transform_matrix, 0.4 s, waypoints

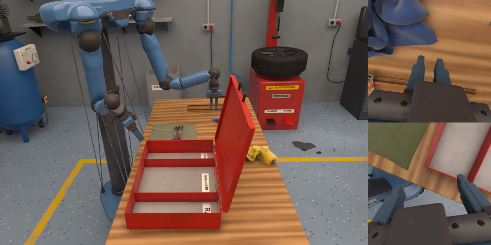R 343 -243 144, 21 39 -90, 88 -47 0, 94. L 473 349 86, 0 0 -100, -87 -50 0, 20. Base. Camera 1235 -1149 834, -49 74 -45, 84 54 -4
right matrix: 0.417 0.885 0.210 0.343 0.794 -0.466 0.390 -0.243 0.443 0.004 -0.897 0.144; gripper: 0.094
left matrix: 0.498 -0.867 -0.004 0.473 -0.867 -0.498 -0.002 0.349 0.000 0.004 -1.000 0.086; gripper: 0.020
base: 0.000 0.000 0.000

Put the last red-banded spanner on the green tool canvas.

right matrix: 0.417 0.885 0.210 0.343 0.794 -0.466 0.389 -0.243 0.442 0.004 -0.897 0.144
left matrix: 0.503 -0.864 -0.005 0.508 -0.864 -0.503 0.000 0.507 -0.002 0.004 -1.000 0.077; gripper: 0.022
